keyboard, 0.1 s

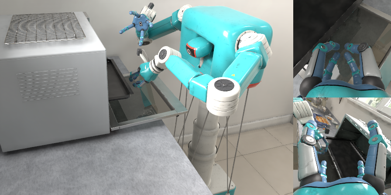R -36 338 1199, -25 7 -97, -92 29 26, 126, tips 0 -73 123, 72 0 123, 0 72 123, -72 0 123. L -33 523 1052, -62 68 39, -2 -51 86, 19, tips 0 17 123, 16 0 122, 0 -15 122, -15 0 122. Camera 672, 2 50 87, 100 -3 0

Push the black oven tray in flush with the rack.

L> a8 w4 k1 l2 x4 thumb 0 -4 0 index -3 0 0 middle 0 2 0 ring 2 0 0
